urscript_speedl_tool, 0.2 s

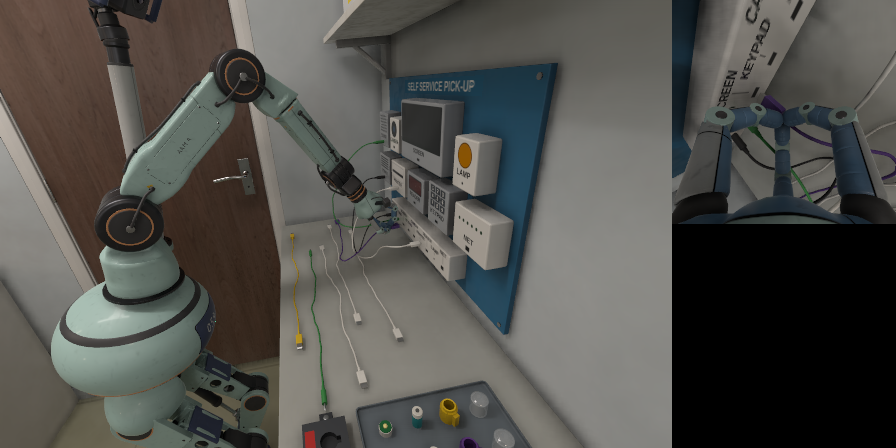R 129 434 883, 58 81 11, -79 59 -15, 3, tips 0 -10 130, 8 2 133, -9 3 133. Base. Camera 539, -4 42 91, 100 9 0

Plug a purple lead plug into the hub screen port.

speedl(in_tool([0.002, -0.007, -0.001, -0.01, 0.09, 0.04]), a=5)
rq_move(255)
set_thumb([0.000, 0.000, 0.000])
set_index([0.000, 0.000, 0.000])
set_middle([0.000, 0.000, 0.000])
set_base([0.000, 0.000, 0.00])
